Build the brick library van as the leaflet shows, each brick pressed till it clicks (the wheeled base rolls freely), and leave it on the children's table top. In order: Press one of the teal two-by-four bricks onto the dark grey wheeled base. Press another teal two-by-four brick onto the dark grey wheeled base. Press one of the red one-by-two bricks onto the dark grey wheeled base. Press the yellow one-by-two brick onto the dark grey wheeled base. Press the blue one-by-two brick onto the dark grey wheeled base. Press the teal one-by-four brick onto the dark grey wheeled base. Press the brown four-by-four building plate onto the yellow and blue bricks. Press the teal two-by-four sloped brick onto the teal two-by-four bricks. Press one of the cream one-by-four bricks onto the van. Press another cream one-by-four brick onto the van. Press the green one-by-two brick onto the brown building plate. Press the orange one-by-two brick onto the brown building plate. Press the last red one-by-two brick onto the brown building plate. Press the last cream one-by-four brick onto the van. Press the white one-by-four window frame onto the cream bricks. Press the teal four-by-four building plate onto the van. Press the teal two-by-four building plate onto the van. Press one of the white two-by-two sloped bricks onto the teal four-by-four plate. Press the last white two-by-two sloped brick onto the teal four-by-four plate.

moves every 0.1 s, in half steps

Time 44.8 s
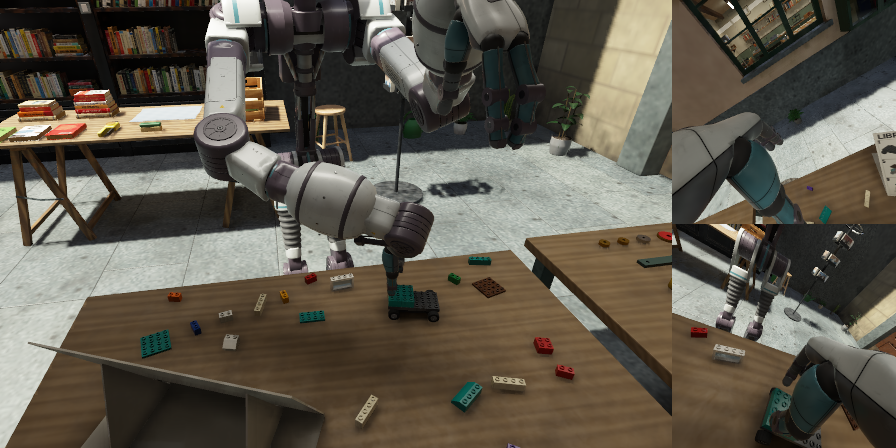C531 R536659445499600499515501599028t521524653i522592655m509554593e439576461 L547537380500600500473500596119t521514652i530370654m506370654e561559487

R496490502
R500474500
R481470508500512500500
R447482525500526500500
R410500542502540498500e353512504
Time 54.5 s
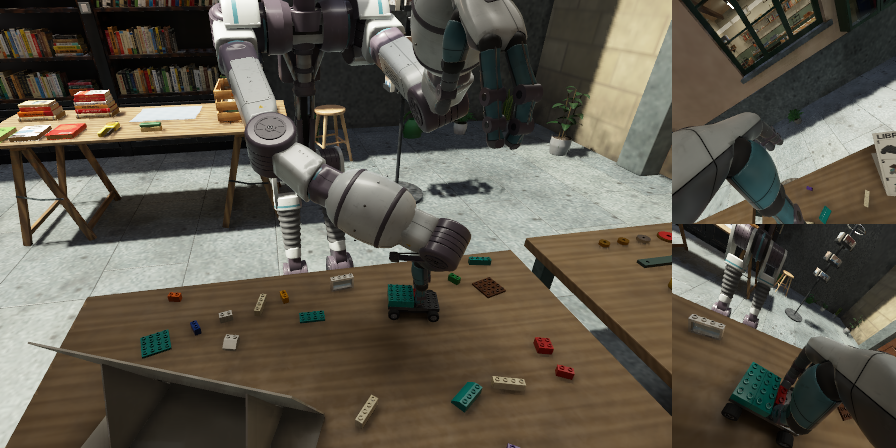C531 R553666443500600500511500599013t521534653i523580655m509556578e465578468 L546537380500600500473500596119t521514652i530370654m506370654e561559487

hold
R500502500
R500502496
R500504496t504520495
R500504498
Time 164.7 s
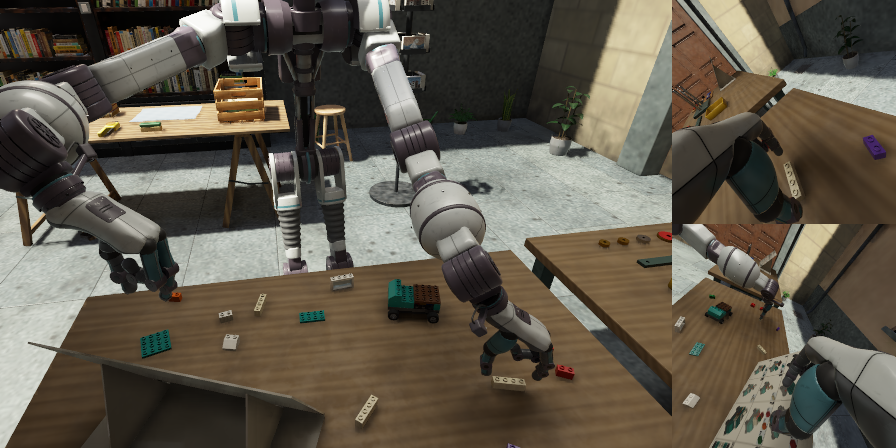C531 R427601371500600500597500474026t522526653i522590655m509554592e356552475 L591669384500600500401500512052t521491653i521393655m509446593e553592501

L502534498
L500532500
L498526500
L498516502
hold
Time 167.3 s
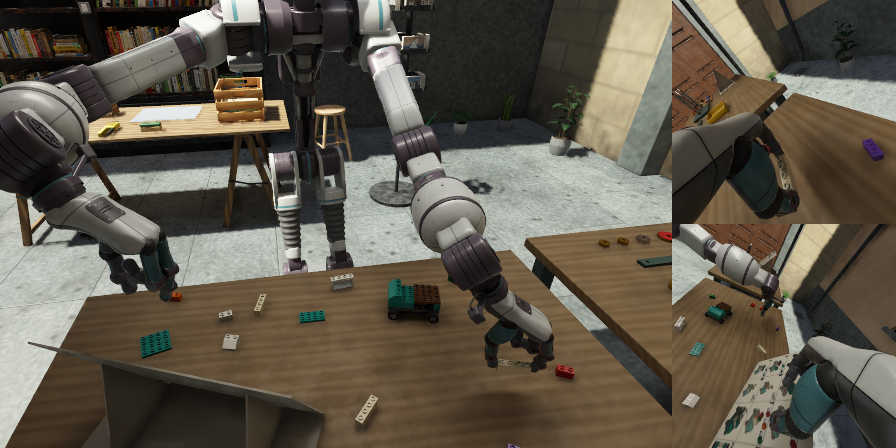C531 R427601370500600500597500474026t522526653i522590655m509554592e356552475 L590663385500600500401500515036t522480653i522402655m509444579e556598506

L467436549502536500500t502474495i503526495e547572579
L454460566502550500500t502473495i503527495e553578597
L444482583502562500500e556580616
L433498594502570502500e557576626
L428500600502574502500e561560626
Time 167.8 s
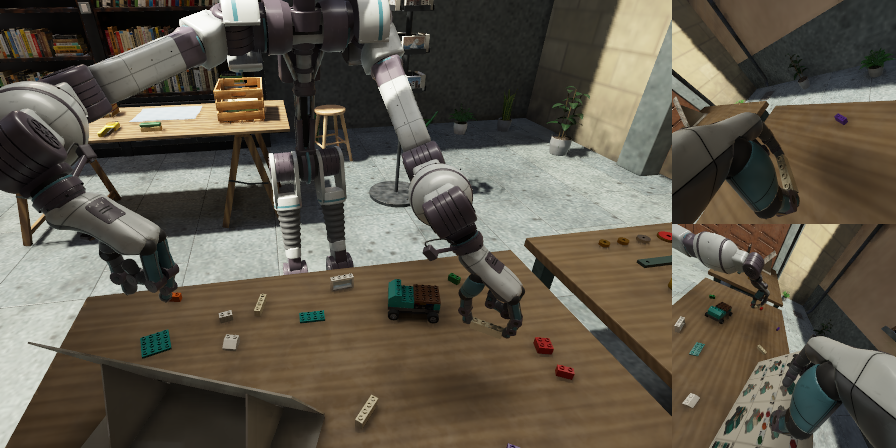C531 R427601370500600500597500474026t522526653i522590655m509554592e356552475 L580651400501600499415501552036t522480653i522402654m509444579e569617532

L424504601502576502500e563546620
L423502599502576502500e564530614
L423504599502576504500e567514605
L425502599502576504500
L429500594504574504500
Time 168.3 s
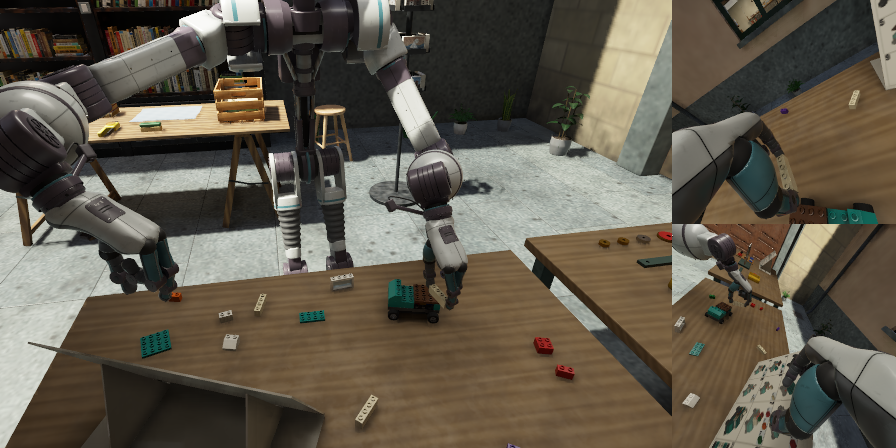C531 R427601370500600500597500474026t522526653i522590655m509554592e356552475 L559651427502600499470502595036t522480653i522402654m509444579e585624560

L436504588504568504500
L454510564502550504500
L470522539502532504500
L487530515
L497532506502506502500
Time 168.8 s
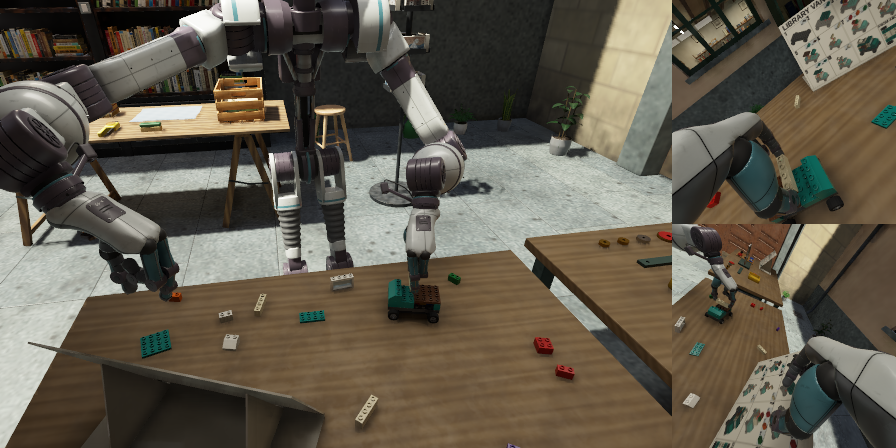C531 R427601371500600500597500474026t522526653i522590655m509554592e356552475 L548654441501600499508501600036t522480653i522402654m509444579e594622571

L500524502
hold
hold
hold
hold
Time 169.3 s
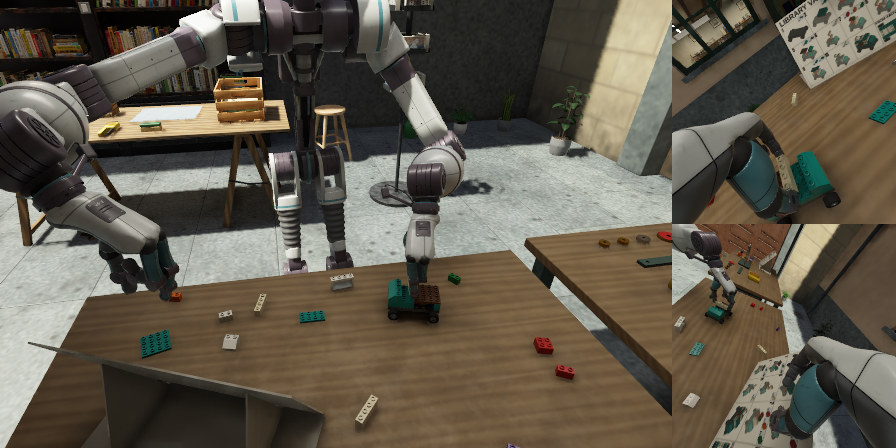C531 R427601371500600500597500474026t522526653i522590655m509554592e356552475 L548657442500600500509500600036t522480653i522402654m509444579e594623572

hold
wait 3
L498510502500502500500
L496518504500504500500
L496522504
L498514500500502500500
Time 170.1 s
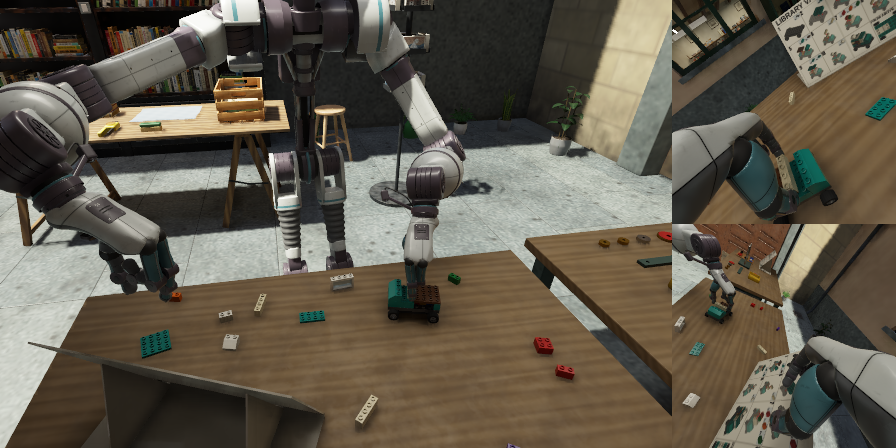C531 R427601370500600500597500474026t522526653i522590655m509554592e356552475 L548659442500600500510500599036t522480653i522402654m509444579e594623573

L498510500
L500506502
L502504502
hold
L502502500
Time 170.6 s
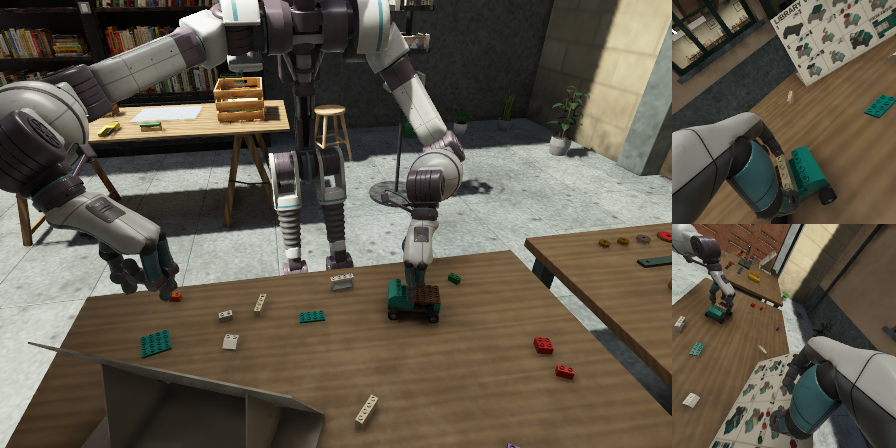C531 R427601370500600500597500474026t522526653i522590655m509554592e356552475 L548661442500600500511500599036t522480653i522402654m509444579e594623573

L502502500
hold
hold
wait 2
L500504500
L502506502
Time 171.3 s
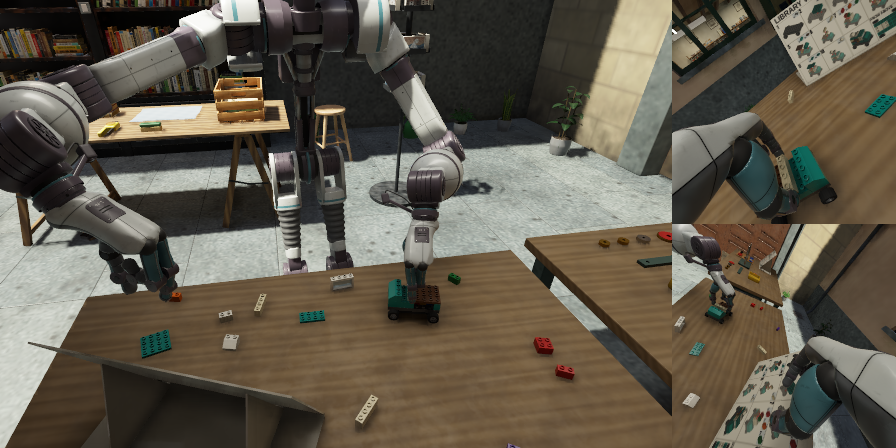C531 R427601370500600500597500474026t522526653i522590655m509554592e356552475 L548661442500600500511500599036t522480653i522402654m509444579e594623573

L502506502
L502506504
L500506504
L499508506t503472494i503528495
L500506502
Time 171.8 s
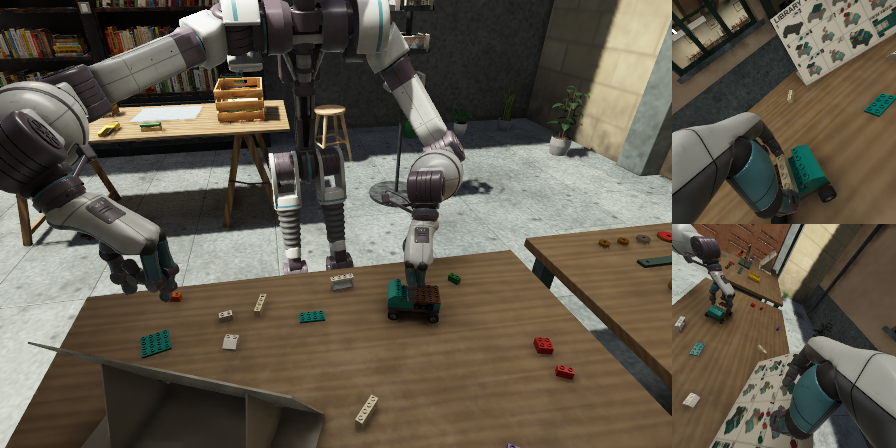C531 R427602371500600500597500474026t522526653i522590655m509554592e356552475 L548662443500600500511500599036t521479653i522402654m509444579e594623574

L500506498
hold
hold
L500506498
hold
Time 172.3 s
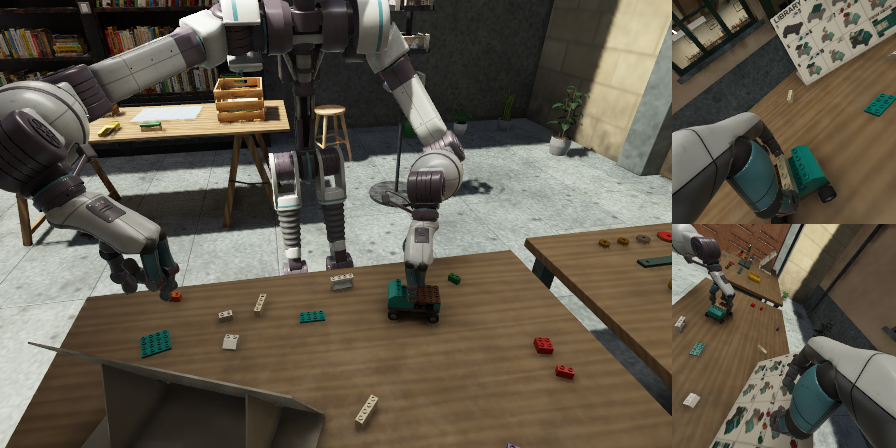C531 R427601371500600500597500474026t522526653i522590655m509554592e356552475 L548662443500600500511500599036t521480653i521402654m509444579e594623574

hold
L500502498
L500498498
L500498500
hold
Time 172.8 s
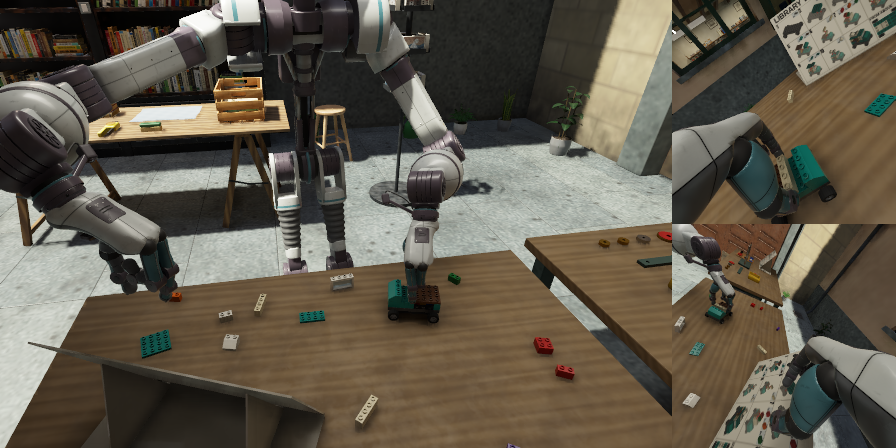C531 R427601370500600500597500474026t522526653i522590655m509554592e356552475 L548662442500600500511500599036t522480653i521402654m509444579e594623574

L500498502
Lt502473495
L502500500
L502504500
L500504498i504527496
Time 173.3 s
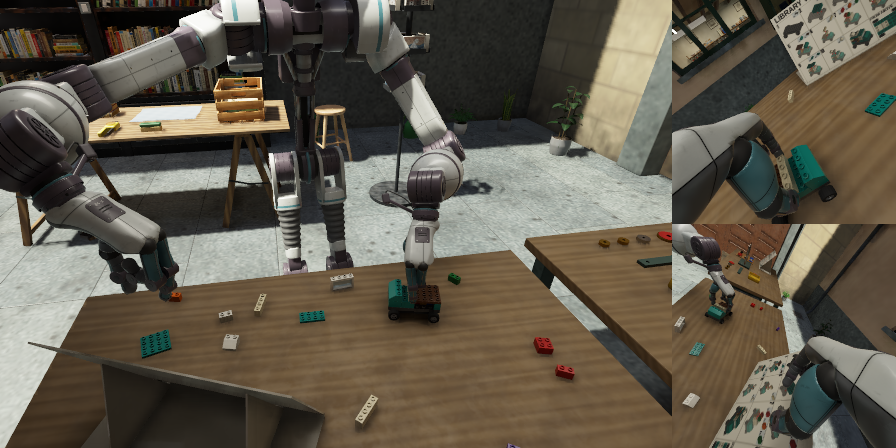C531 R427601370500600500597500474026t522526653i522590655m509554592e356552475 L549662443500600500511500599036t522480653i521402654m509444579e594623574

L498502496
L499502494
L499502494t501473495i503525496
L498504500
L500504504t502474495
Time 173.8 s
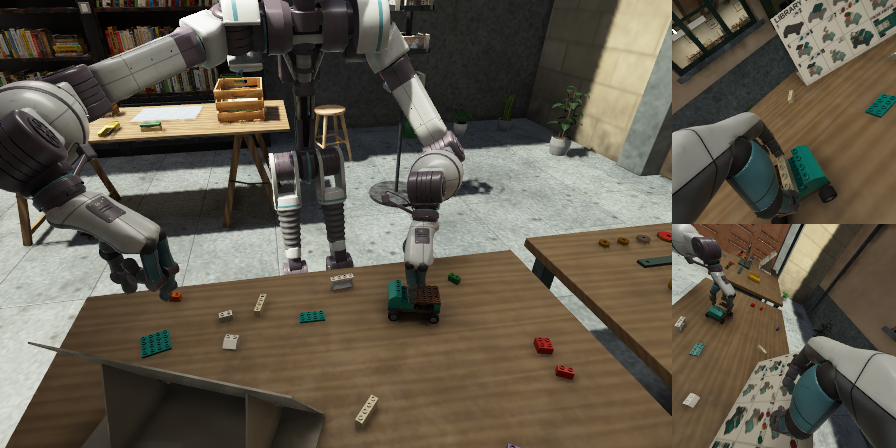C531 R427601371500600500597500474026t522526653i522590655m509554592e356552475 L548662442500600500511500599036t522480653i521403655m509444579e593623573

L502506504
hold
hold
L502506502
hold
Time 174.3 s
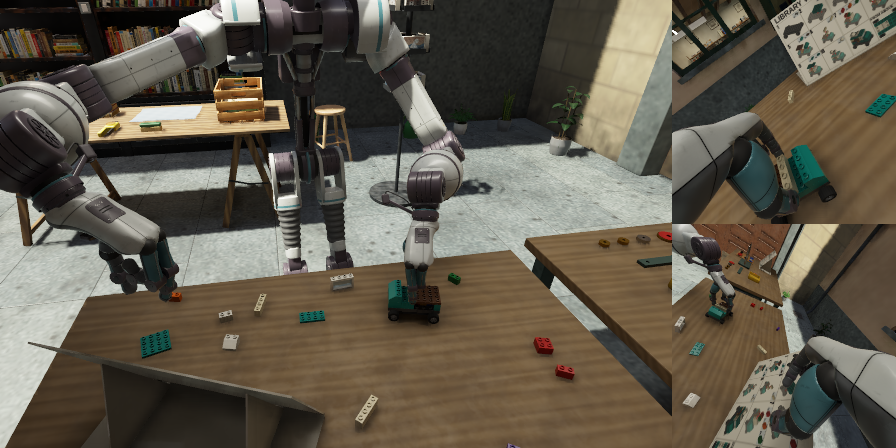C531 R427601371500600500597500474026t522526653i522590655m509554592e356552475 L548662442500600500511500599036t522480653i521402655m509444579e594623574

hold
hold
L500502502
L500498502
L500498504
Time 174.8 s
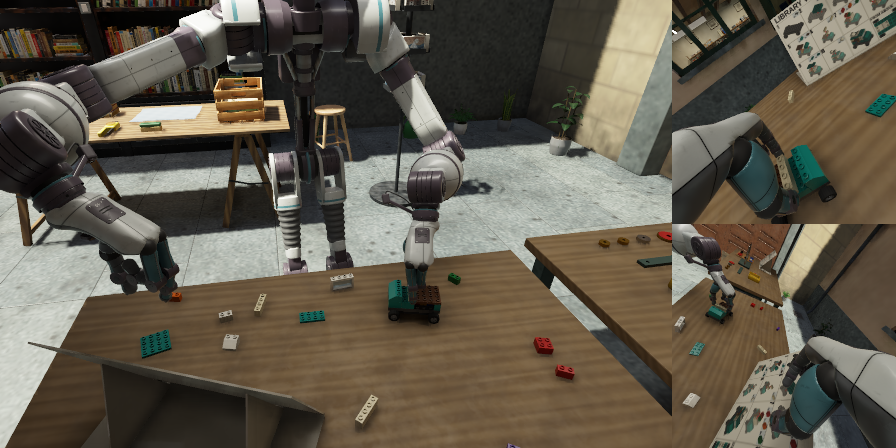C531 R427601371500600500597500474026t522526653i522590655m509554592e356552475 L548662442500600500511500599036t522480653i521402655m509444579e594623574

hold
hold
hold
L500502500
hold
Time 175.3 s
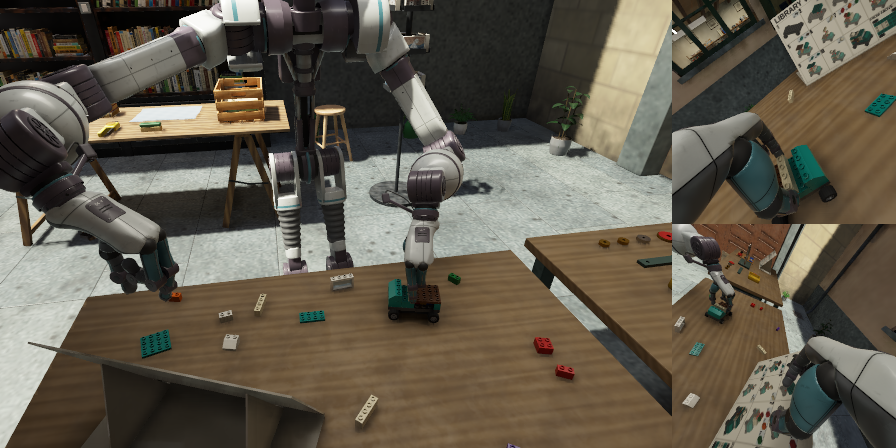C531 R427601370500600500597500474026t522526653i522590655m509554592e356552475 L549662443500600500511500599036t522480653i521402655m509444579e594623574

L500504498
L499504494
L499504492
Lt501474495
L500506498
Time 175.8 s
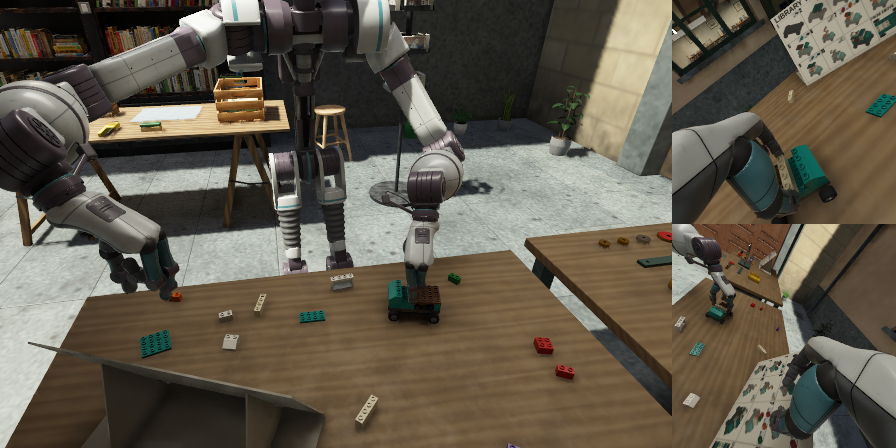C531 R427601371500600500597500474026t522526653i522590655m509554592e356552475 L548662442500600500511500599036t522480653i521403655m509444579e593623573

L502506504500502500500
hold
L500506502
hold
hold
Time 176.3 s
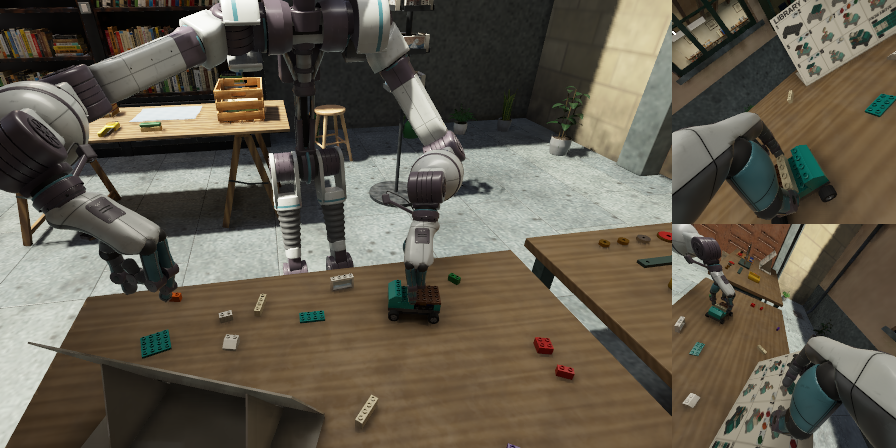C531 R427601371500600500597500474026t522526653i522590655m509554592e356552475 L548662442500600500511500599036t522480653i521402655m509444579e594623573

hold
L502502500
L502500500
L502498500
hold
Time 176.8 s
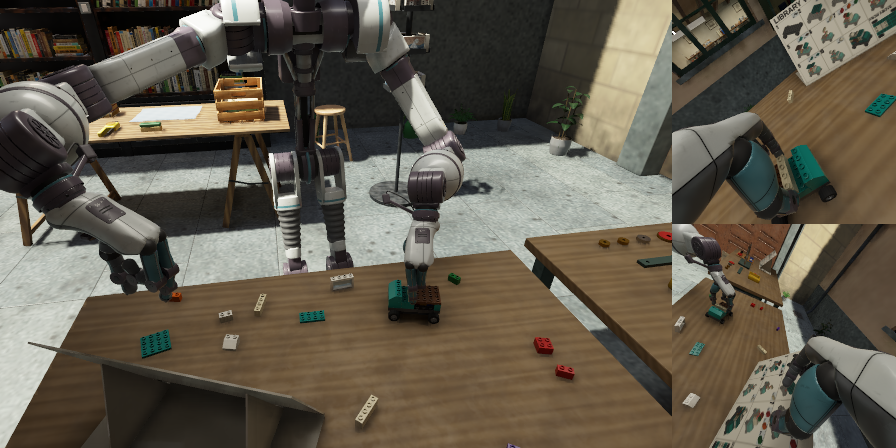C531 R427601370500600500597500474026t522526653i522590655m509554592e356552475 L549662442500600500511500599036t522480653i521402655m509444579e594623573

hold
hold
L502502502
L502504502
L500504500t500474495i504526495
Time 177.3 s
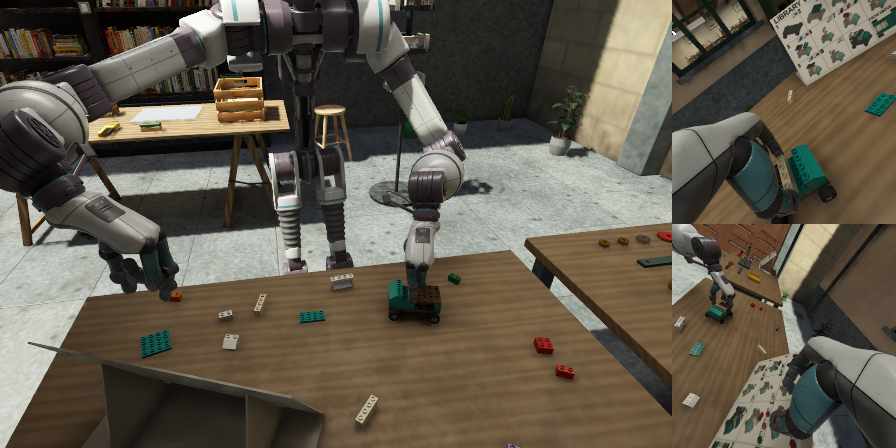C531 R427601370500600500597500474026t522526653i522590655m509554592e356552475 L549662442500600500512500599036t522480653i521402655m509444579e594623574

L498504498
L498504496
L499504494
L498506498
L500506502
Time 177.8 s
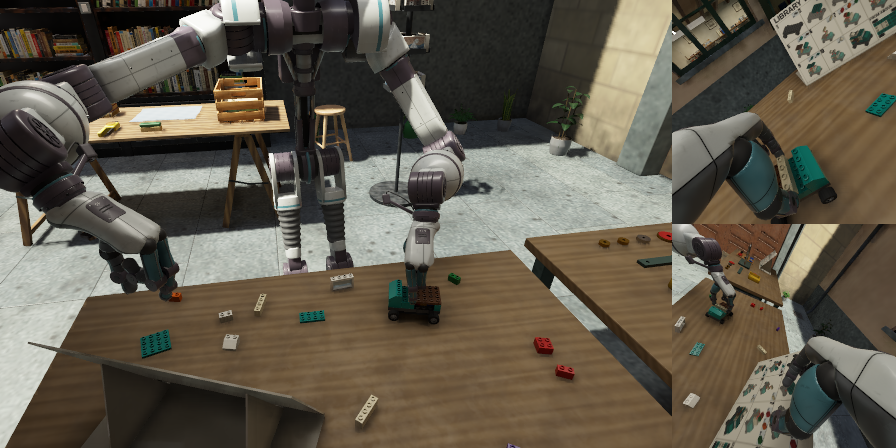C531 R427601371500600500597500474026t522526653i522590655m509554592e356552475 L549662442500600500511500599036t521481653i522403655m509444579e594623573

L500506502t501472495
hold
L498506500t502471494i504527495
hold
hold
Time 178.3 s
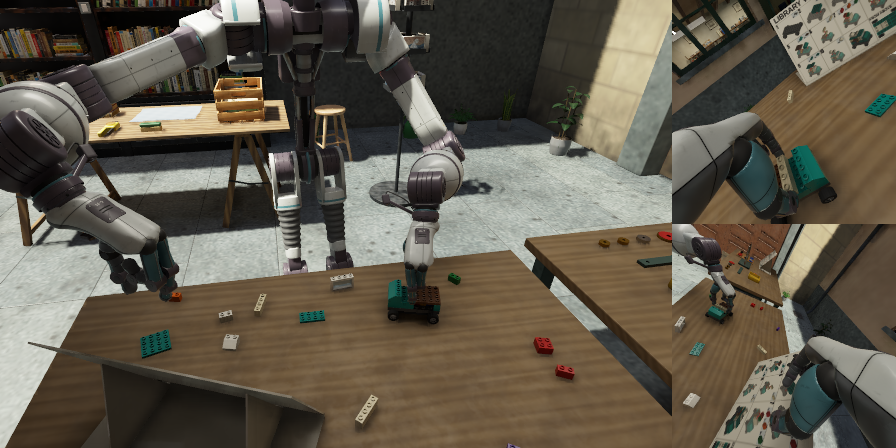C531 R427601371500600500597500474026t522526653i522590655m509554592e356552475 L548662442500600500511500599036t521480653i522403655m509444579e593623573

hold
L500508500
L502512500
L502514500
L500516500
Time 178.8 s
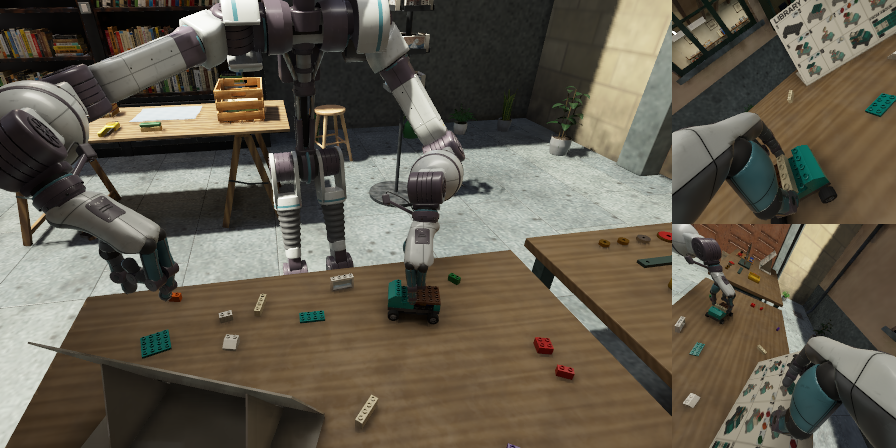C531 R427601371500600500597500474026t522526653i522590655m509554592e356552475 L548662442500600500511500599036t521480653i522403655m509444579e593623573

L500518500
L502516498
hold
hold
L500514500
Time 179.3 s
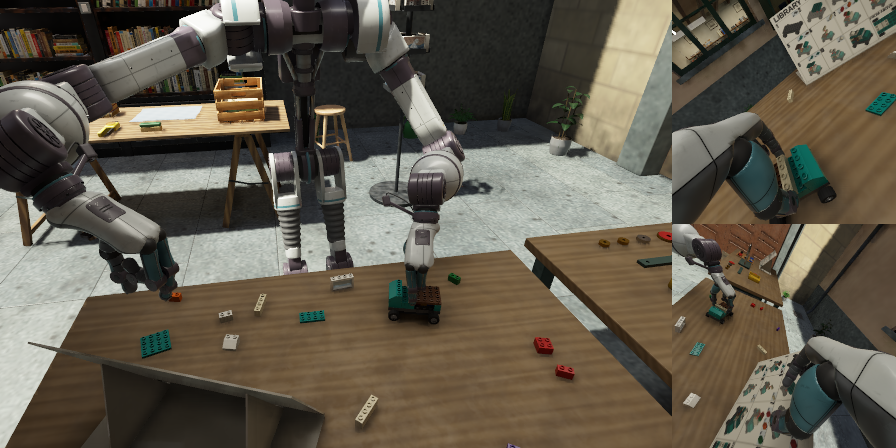C531 R427601371500600500597500474026t522526653i522590655m509554592e356552475 L549663442500600500511500599036t521480653i522403655m509444579e593623573

hold
hold
hold
Lt503471495
Lt502478497i502520497
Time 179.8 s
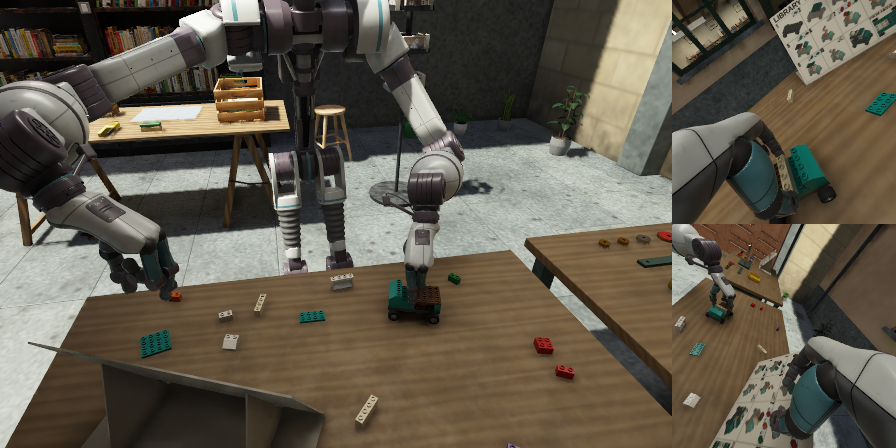C531 R427601371500600500597500474026t522526653i522590655m509554592e356552475 L549663442500600500511500599036t521480653i522403655m509444579e593623573

L500508500t501493499i501507499
L500504500t500501500i500499500
L500502500
Lt500501500
L500498502i500499500
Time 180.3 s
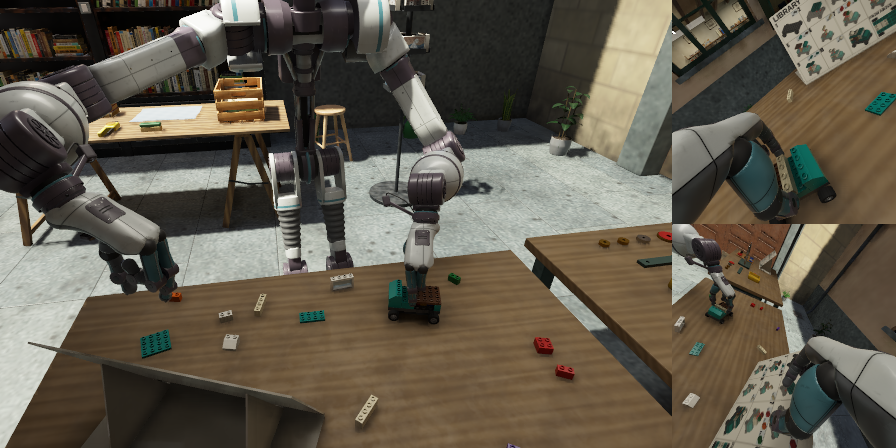C531 R427601370500600500597500474026t522526653i522590655m509554592e355552475 L549663442500600500512500599040t521483653i522401655m509444579e594623573

L500496502t500502500i500498500
L500482502t500507500i500494500m500501503
L498466496t500509500i500490500m500500507
L487456469500506500500i500493500m500500507
L472460437500512500500t500503500i499498500m500500508
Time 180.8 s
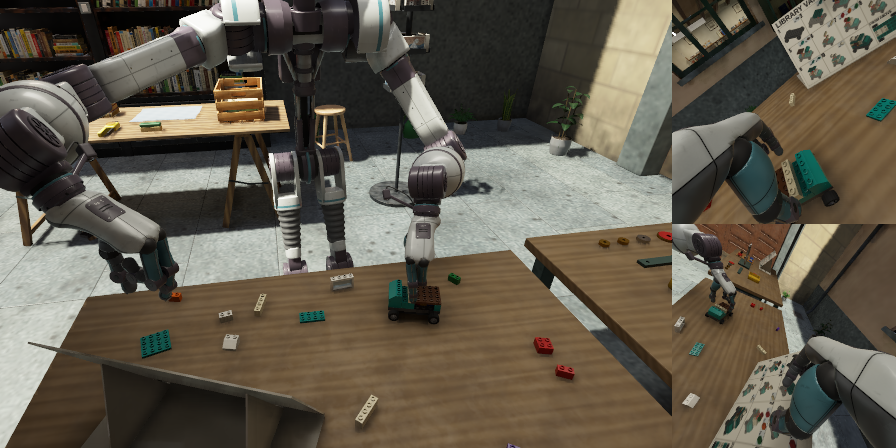C531 R427601371500600500597500474026t522526653i522590655m509554592e356552475 L548657440500600500513500599052t521491653i522392655m509445585e594622570

L456476408500518500500m500500506
L450492393502520500500i500501500m500501505
L447500383500520500500m500500503
L447496377500520500500
L447498377498522500500
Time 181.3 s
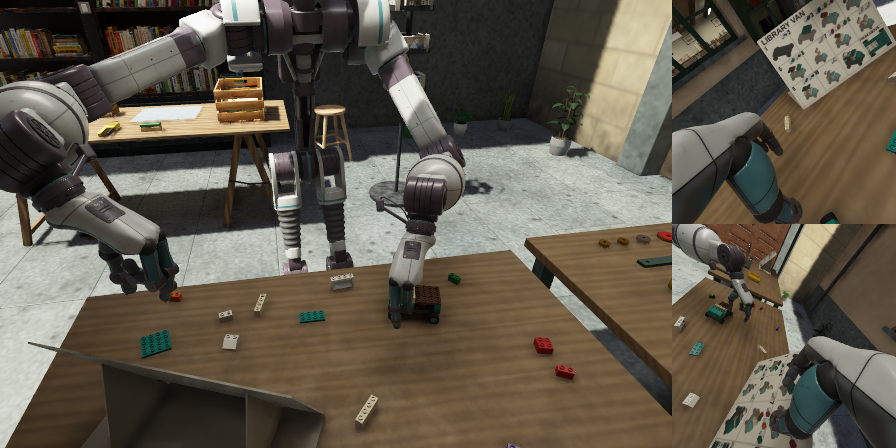C531 R427601370500600500597500474026t522526653i522590655m509554592e356552475 L536654413500600501529499596052t521492653i522393655m509445592e584617543

L447498377498522500500
L445504376498522502500
L443504374498520502500
L445504376498520500500
L449504383498520500500
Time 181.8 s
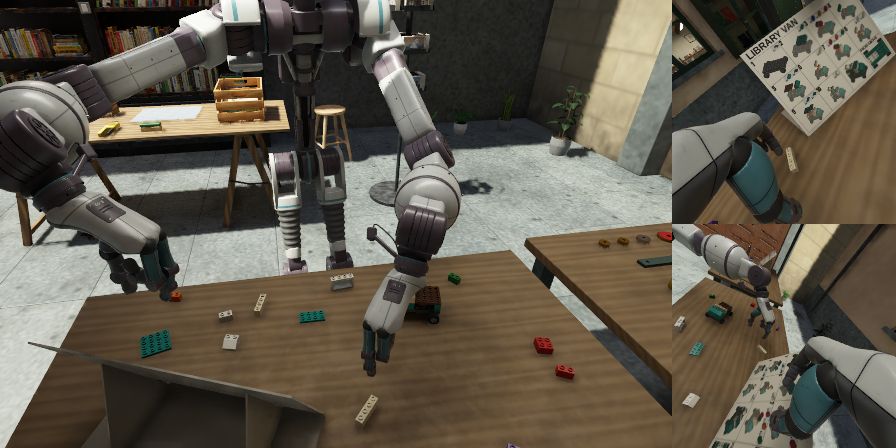C531 R427601370500600500597500474026t522526653i522590655m509554592e356552475 L522654382500600501547499588052t521492653i522393655m509445592e565602513

L461526406496516500500
L470556433496512500500
L483570466e438460458
L493556487e472478479
L504534498e496494496
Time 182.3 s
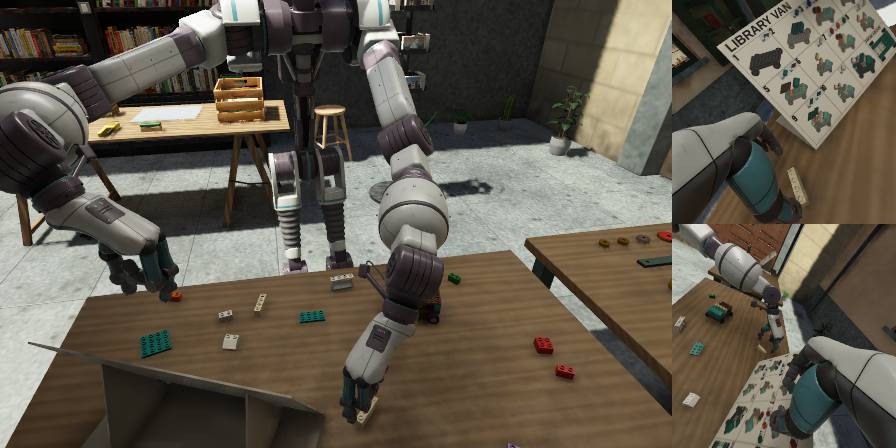C531 R426602370500600500597500474026t522526653i522590655m509554592e356552475 L515664367500600501555499584052t521492653i522393655m509445592e546587496

Le502504500
hold
hold
hold
hold
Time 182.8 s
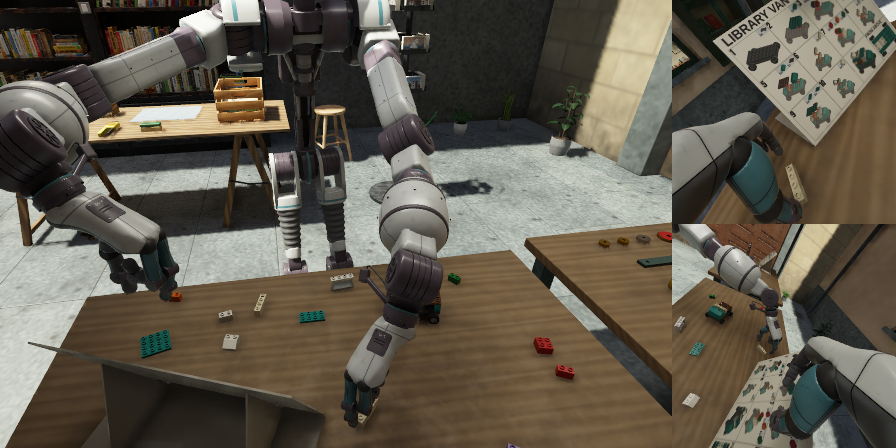C531 R427601370500600500597500474026t522526653i522590655m509554592e356552475 L515667367500600500555500584052t521492653i522393655m509445592e547587496

hold
hold
L502512502
L501522506500502500500
L501532508e498496496
L502532504e497490492
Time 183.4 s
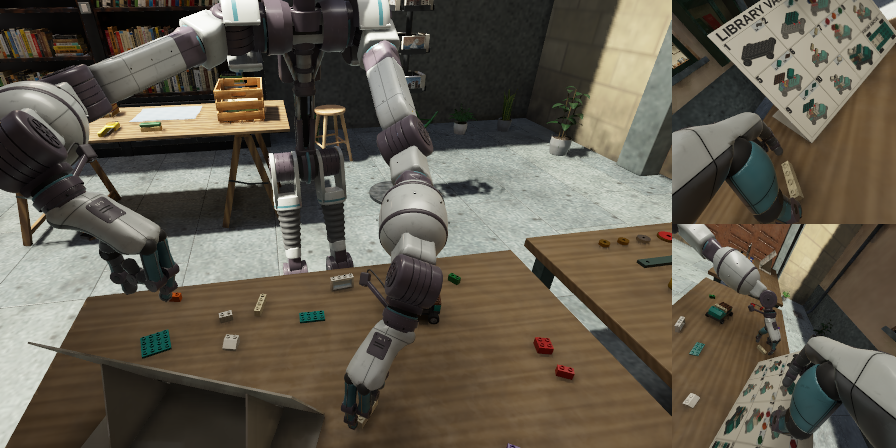C531 R427601371500600500597500474026t522526653i522590655m509554592e356552475 L515671368500600500555500583052t521492653i522393655m509445592e546587496

L506528501e491486489
L502526502e485490491
L502516500e491494493
hold
hold
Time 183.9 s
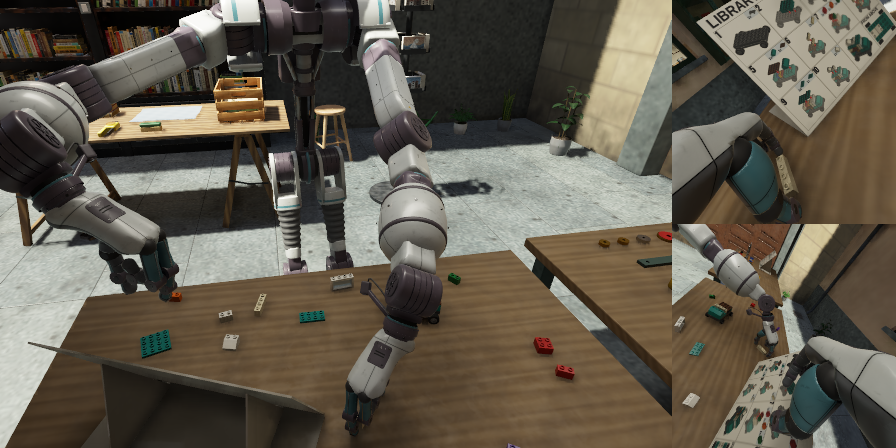C531 R427601370500600500597500474026t522526653i522590655m509554592e356552475 L516675368500600500555500583052t521492653i522393655m509445592e544585495

Lt501497500i500502500
Lt501493500i500505500
Lt500490500i500508500
Lt500489500i500510500
Lt500496500i500505500
Lt500502500i500501500
Lt500490499i501512499m500501499
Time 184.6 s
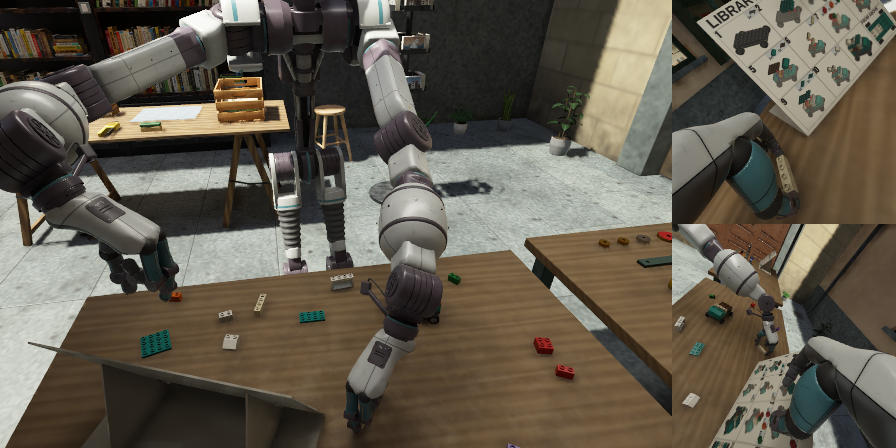C531 R427601370500600500597500474026t522526653i522590655m509554592e356552475 L516675368500600500555500583039t521482653i521401655m509445592e544585495

Lt501475496i503524496m500501496
Lt502465493i504533493
Lt503466493m500500496
Lt503464492i505534492m500500496
Lt503465492m500500496
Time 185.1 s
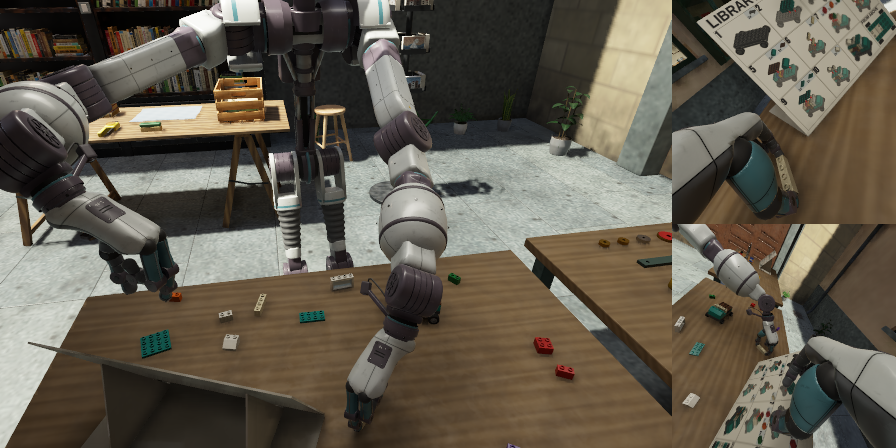C531 R427601370500600500597500474026t522526653i522590655m509554592e356552475 L516675368500600500555500583035t521481653i521403654m509446587e544585495

Lt503467493i505532493m500500496
Lt503470494i504530494m500500496
L500490502t503472495i503527495m500500496
L502472504t503474495i503526495m500500497
L508462517500496500500t502475496i503525496m500499497
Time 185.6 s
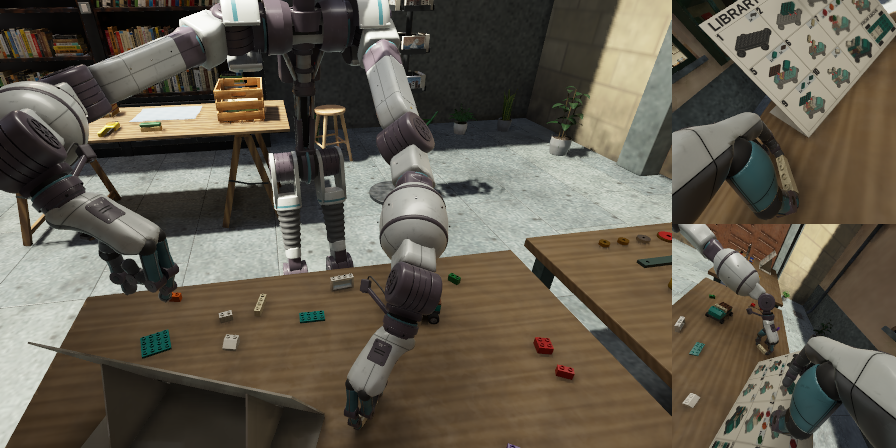C531 R427601370500600500597500474026t522526653i522590655m509554592e356552475 L516674369500600500555500583036t521481653i521403654m509446581e547586496

L519464538500494500500t502476496i503524496
L527476559502490502500m500498499
L532476569502488502500
L536472586502484502500
L545468603500482502500
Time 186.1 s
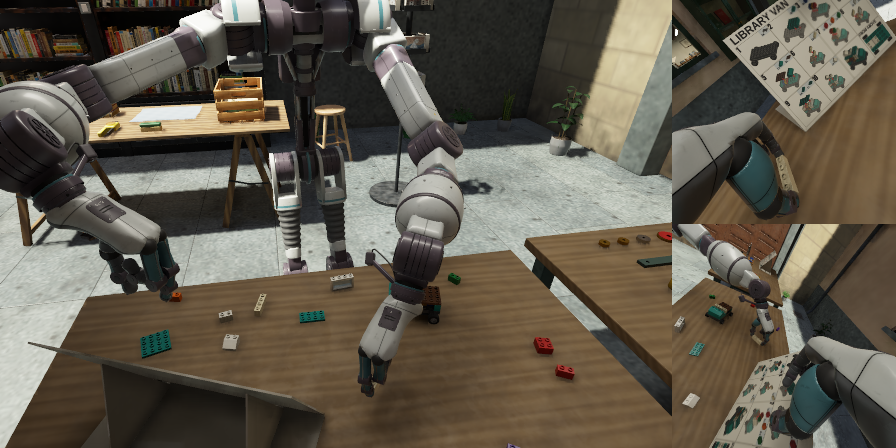C531 R427601370500600500597500474026t522526653i522590655m509554592e356552475 L523665382501600500547500588037t521481653i521403654m509444579e572597511

L551466617502480502500
L555462624502478502500
L555462626502478500500
L552466627502478500500e589512607
L549464625504478500500
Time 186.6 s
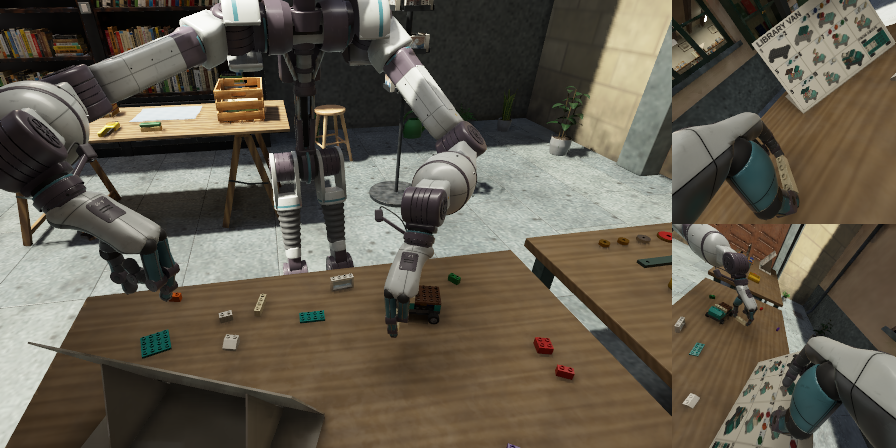C531 R427601371500600500597500474026t522526653i522590655m509554592e356552475 L536656413500600498530501595037t521481653i521403654m509444579e597604539

L547464619504478500500
L546466611504480500500
L545470603504482500500
L535486576502486500500
L524506546502492500500
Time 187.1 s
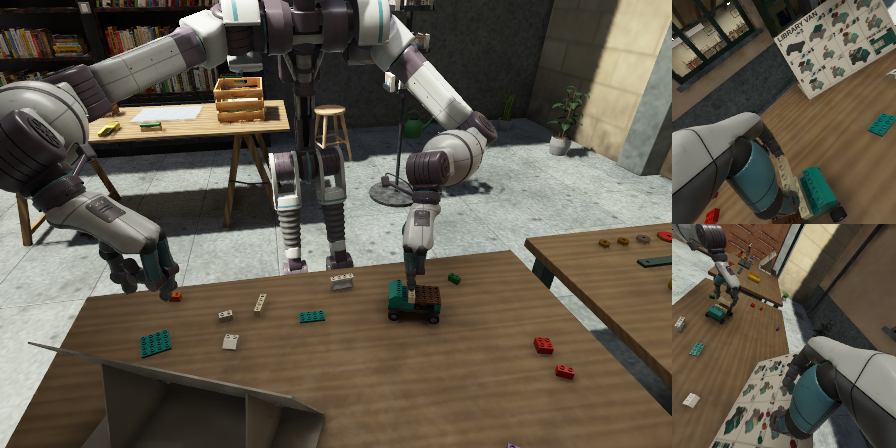C531 R427601371500600500597500474026t522526653i522590655m509554592e355552475 L547648439500600499514501599037t521481653i521403654m509444579e612604562

L510524521
L503528506
L498522502
L500510500
hold
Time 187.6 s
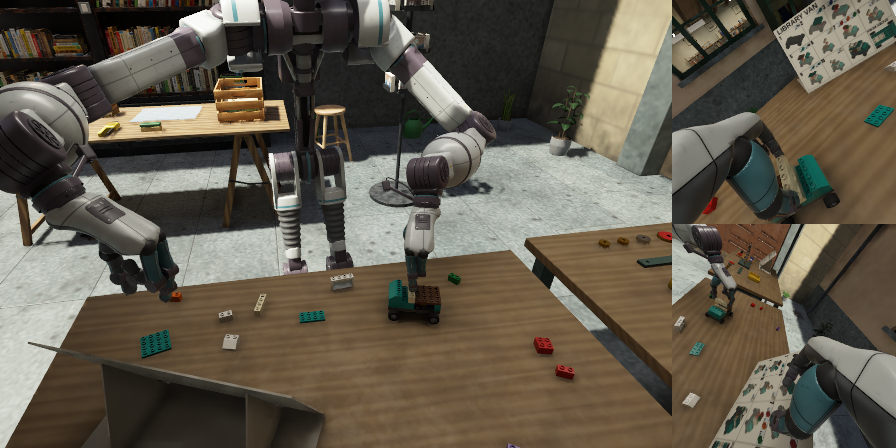C531 R427601370500600500597500474026t522526653i522590655m509554592e355552475 L548652442500600500512500599037t521481653i521403654m509444579e612605566

hold
hold
hold
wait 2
Lt501475496
hold
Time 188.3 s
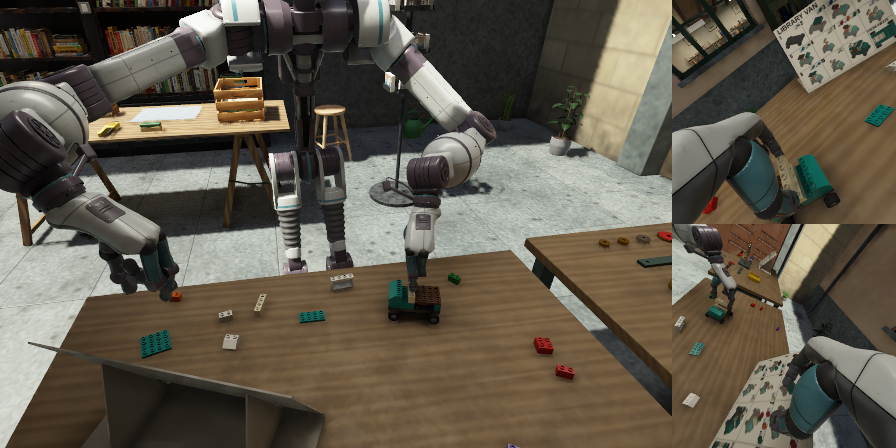C531 R427601370500600500597500474026t522526653i522590655m509554592e355552475 L548652442500600500512500599037t521481653i521403654m509444579e612605566

hold
L504508500500500502500
L508516501
L508520501502500502500
L504516498
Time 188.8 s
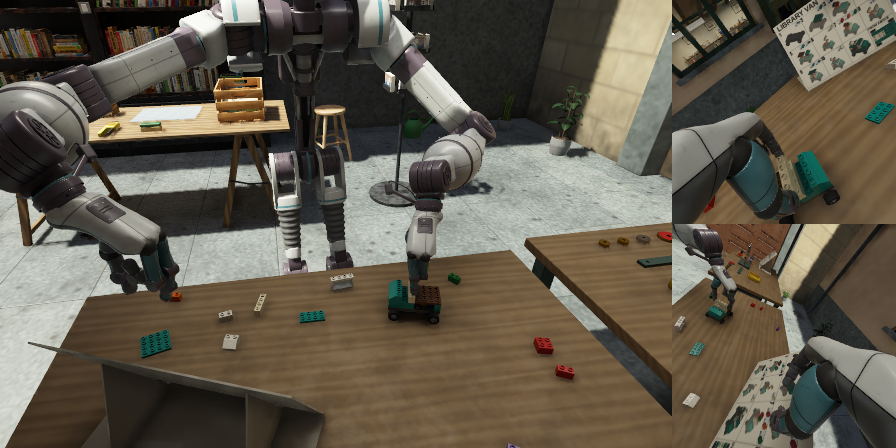C531 R427601371500600500597500474026t522526653i522590655m509554592e355552475 L549655442499600500513500599037t521481653i521403654m509444579e612605567

L502510498
hold
hold
hold
L500504500
L500506500
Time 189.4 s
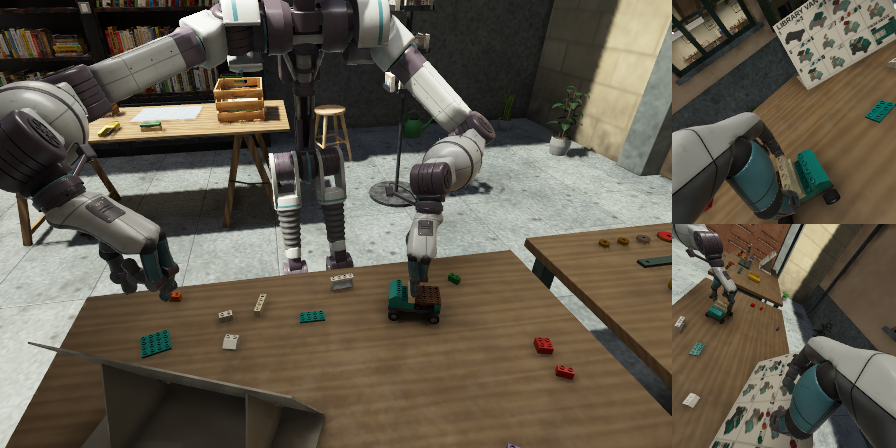C531 R427601370500600500597500474026t522526653i522590655m509554592e355552475 L549656442499600501513500599037t521481653i521403654m509444579e612606567

L498506498
hold
L498502496
L500504496
L500504498
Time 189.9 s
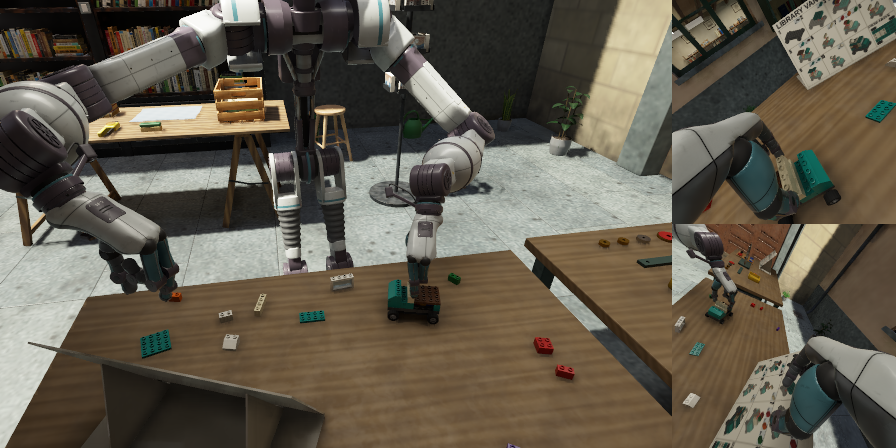C531 R427601371500600500597500474026t522526653i522590655m509554592e356552475 L549657441499600501513499599037t521481653i521403654m509444579e612606566

L502504502
hold
L502504500
hold
hold
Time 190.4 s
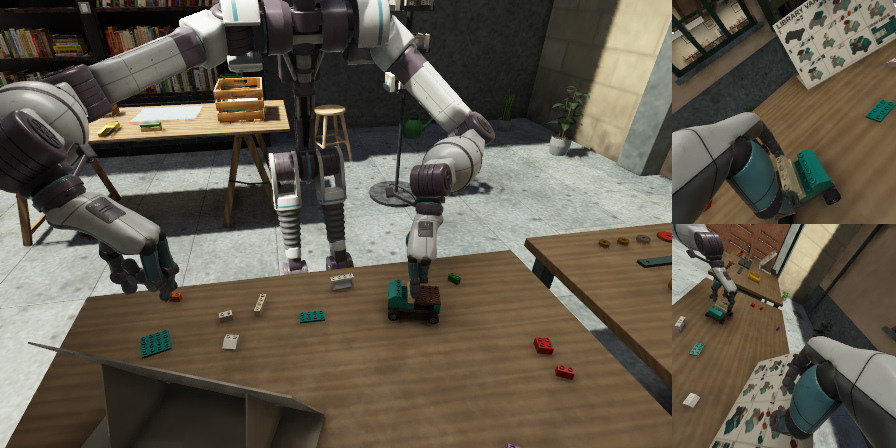C531 R427601371500600500597500474026t522526653i522590655m509554592e356552475 L549657441499600501513500599037t521481653i521403654m509444579e612606566

hold
hold
L500502498
L500500500
L498500502
